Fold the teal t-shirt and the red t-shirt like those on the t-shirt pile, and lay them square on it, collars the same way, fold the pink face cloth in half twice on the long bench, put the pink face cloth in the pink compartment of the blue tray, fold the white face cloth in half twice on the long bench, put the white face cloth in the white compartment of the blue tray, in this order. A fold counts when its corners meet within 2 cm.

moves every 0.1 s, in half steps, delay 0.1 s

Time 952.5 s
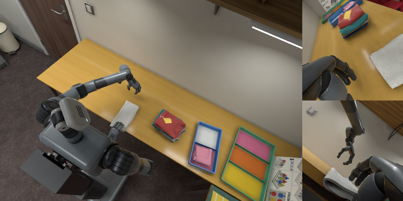C559 R472823371535562570527421556044t516517624i526577625m506577625r485577621e521774291 L495803445488599506408486536044t516483624i526423625m506423624r485423621e409748401

hold
Rt500501500r500498500
R500498500i500499500r500499500
R502494499t500503500i500497500m500498500r500498500
R503488501t501504500i500498500r500495500
R503486501t501512498i500494499m500496499
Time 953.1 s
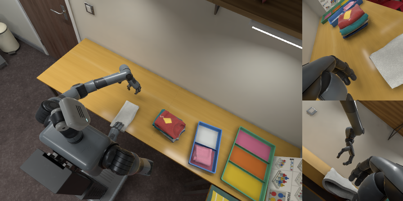C559 R472822371535562570527421556041t516518624i526576625m506576625r485575621e522774291 L495803445488599506408486536044t516483624i526423625m506423624r485423621e409748401

R503488501t500501500i500499500m500499500r500497500
R503490501t501510498i499493499m500496499r500496500
Rt500497501i500499501m500499501r500501500
Rt500505500i500497500m500498500r500497500
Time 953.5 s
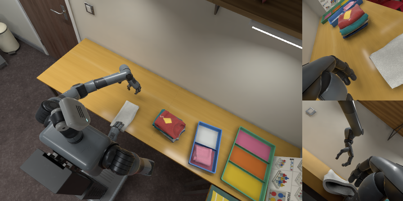C559 R473819372535562570527421556028t517527623i526570624m506572624r485570621e523773291 L495803445488599506408486536044t516483624i526423625m506423624r485423621e409748401

Rt499497501m500498500r500500499
Rt500501500m500499500r500495500
R499502498t500505499i500496500m500498500r500496500
R499502496r500496500
R496502495
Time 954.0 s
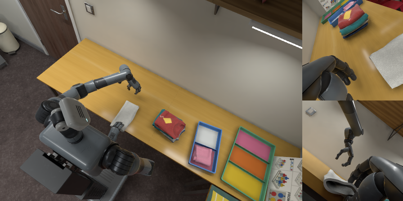C559 R473820371535562570527421556026t517527623i525568624m506571624r486567621e523773290 L495803444488599506408486536044t516483624i526423625m506423624r485423621e409748401

R496504495t500504499i500497499m500498499r500498500
R498504494t500504499i500497499m500497499r500498500
R498504494t500505499i500497499e499500504
R498504494t501505499i500497499m500498500r500499500
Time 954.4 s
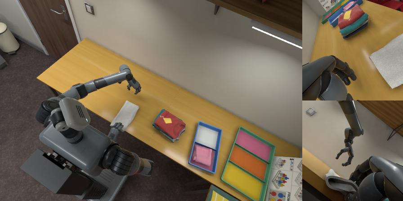C559 R472820370535562570527421556017t517532622i525564624m506568624r486564621e522774290 L495803445488599506408486536044t516483624i526423625m506423624r485423621e409748401

R498502494t501505499m500498500r500499500
R498502494t501505499i500497500m500498500r500498500
Rt500505499i500496500m500497500
Rt500505499i500495500r500498500
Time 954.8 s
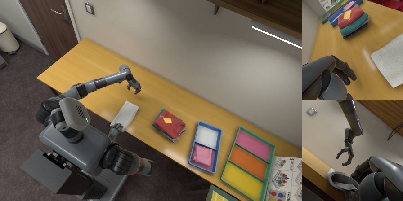C559 R472821369535562570527421556010t518537621i525562623m506565623r486562621e522774290 L495803445488599506408486536044t516483624i526423625m506423624r485423621e409748401

Rt501507498i500494498m500497499r500498500
Rt501508497i499493498m500496499r500497500
Rt501509497
Rt502509497i499493498
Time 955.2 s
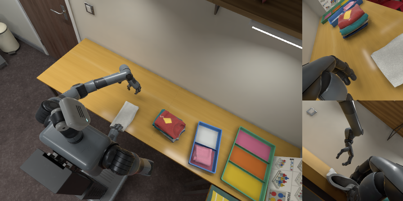C559 R472821369535562570527421556004t517540621i525560623m506561623r486559621e522774290 L495803445488599506408486536044t516483624i526423625m506423624r485423621e409748401

Rt502510497i499492498m500497500
Rt502511496i499491497r500499500
Rt503513495i499490497m500496499r500498500
Rt503514494i499489496m500496498
Rt503515494m500495498
Rt503516494i499488496r500499500
Rt503517493
R500498500t503518492i499486495m500494498r500499500
R503490501t504520491i499485494r500499500 L501500502
R503480503t504521491m500493498 L501500504
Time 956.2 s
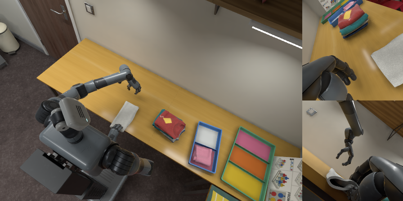C559 R471821369535562570527421556001t516541621i525559624m506560623r487556621e522774290 L495803445488599506408486536044t516483624i526423625m506423624r485423621e409748401

R505470507498500501500t504522490i499484494r500499500 L504500505
R505462509t504523489m500492497 L505502507
R506458511496500501500t504524489i499482493r500499500 L503502509500498500500
R505458513496500501500t505525488m500491497r500499500 L502500512
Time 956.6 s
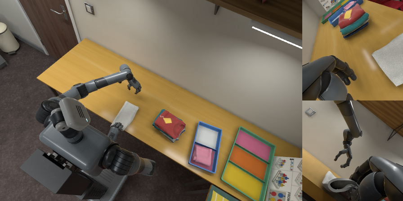C559 R472815370535563570527422556001t516542621i525559624m506559624r487555621e525772290 L496804446488599506408486536044t516483624i526423625m506423624r485423621e411747402

R506462515495500504500t505526487i498481492m500491496r500499500e518490508 L501498515500498500500
R506468517493500505500t505527486i498480492m500490496r500499500 L501498515500498500500
R509472518489500506500t505528485i498479491r500499500 L503498514
R509472520488500507500t505529485 L503498514500498500500
